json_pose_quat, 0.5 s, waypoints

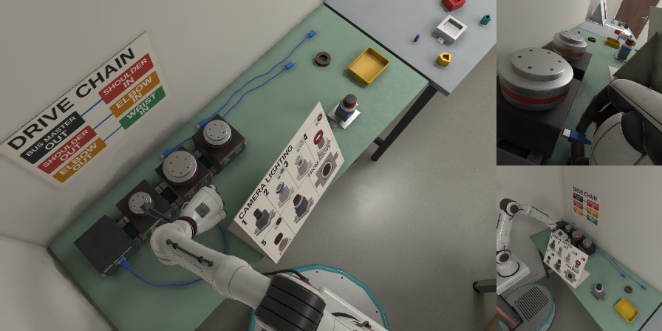R 641 -109 32, 29 -10 -95, -21 -98 4, 3, tips 24 48 154, 26 81 157, 9 64 89, -14 61 80, -31 59 72. Base. Camera 325 50 1245, 20 -27 -94, -82 -57 -1
{"arm": {"position": [0.641, -0.109, 0.032], "rotation": [0.035, 0.983, -0.100, 0.149], "gripper": 0.003, "thumb": [0.024, 0.048, 0.154], "index": [0.026, 0.081, 0.157], "middle": [0.009, 0.064, 0.089], "ring": [-0.014, 0.061, 0.080], "little": [-0.031, 0.059, 0.072]}, "base": [0.000, 0.000, 0.000]}

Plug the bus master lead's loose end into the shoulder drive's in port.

{"arm": {"position": [0.650, -0.111, 0.032], "rotation": [0.035, 0.983, -0.101, 0.150], "gripper": 0.000, "thumb": [0.026, 0.063, 0.148], "index": [0.029, 0.066, 0.149], "ring": [-0.014, 0.062, 0.079], "little": [-0.030, 0.059, 0.072]}}
